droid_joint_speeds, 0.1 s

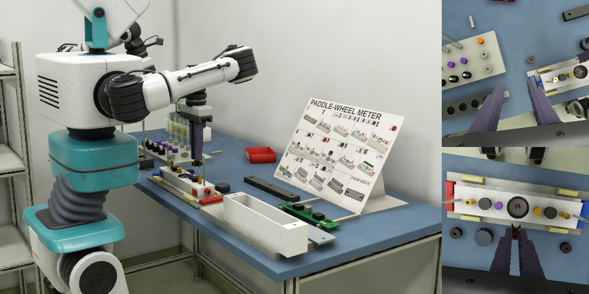R joints 102 5 -102 93 -78 79 -92, 396 43 107, -1 0 -100, 5 100 0, 12. L joints 103 72 -72 134 99 -97 53, 373 262 250, 33 -6 -94, -18 -98 0, 44. Torso joints 385. Base. Camera -457 -1385 550, 54 81 -24, 83 -55 -1

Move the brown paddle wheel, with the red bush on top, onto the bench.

[-0.22, -0.08, -0.09, -0.61, -0.09, -0.03, -0.50, 0.93, 0.00, -0.01, 0.00, 0.00, 0.00, 0.00, 0.01, 0.66, 0.000, 0.000, 0.000, 0.00]
